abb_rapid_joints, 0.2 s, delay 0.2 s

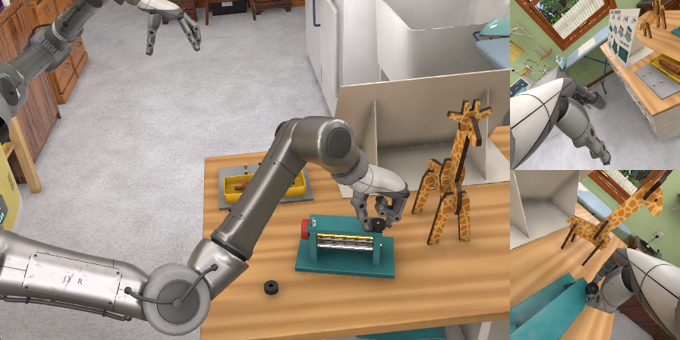R joints 59 20 -20 77 23 -91 31, 816 -169 110, -1 1 -100, 100 0 -1, 11, tips 15 31 134, 16 70 135, 7 48 68, -11 46 60. L joints 15 82 22 130 82 -96 40, 490 464 266, 0 0 -100, -100 0 0, 104, tips 9 10 133, 25 -112 135, 6 -113 135, -11 -113 131. Torso joints 642. Camera 510 -903 758, 10 83 -55, 98 -17 -8
T_ROB_R: MoveAbsJ [59.4,19.6,-20.3,76.9,22.9,-91.4,31.1], vmax, fine, tool0;
T_ROB_R: g_MoveTo 11.5;
T_ROB_R: Set_thumb [15.4,31.3,133.9];
T_ROB_R: Set_index [16.2,69.6,135.1];
T_ROB_R: Set_middle [7.0,48.3,68.0];
T_ROB_R: Set_ring [-11.4,46.1,60.2];
T_ROB_L: MoveAbsJ [15.1,81.8,22.3,129.6,82.1,-95.7,40.0], vmax, fine, tool0;
T_ROB_L: g_MoveTo 103.7;
T_ROB_L: Set_thumb [8.8,9.9,133.1];
T_ROB_L: Set_index [24.9,-112.5,134.8];
T_ROB_L: Set_middle [6.5,-112.6,135.3];
T_ROB_L: Set_ring [-11.4,-113.3,131.3];
Set_torso [641.9];

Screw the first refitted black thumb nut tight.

T_ROB_R: MoveAbsJ [60.9,16.6,-21.6,73.7,13.6,-96.4,44.8], vmax, fine, tool0;
T_ROB_R: g_MoveTo 0.0;
T_ROB_R: Set_thumb [16.2,43.8,130.1];
T_ROB_R: Set_index [18.3,56.4,131.0];
T_ROB_R: Set_middle [6.9,47.9,68.4];
T_ROB_R: Set_ring [-11.6,46.2,60.2];
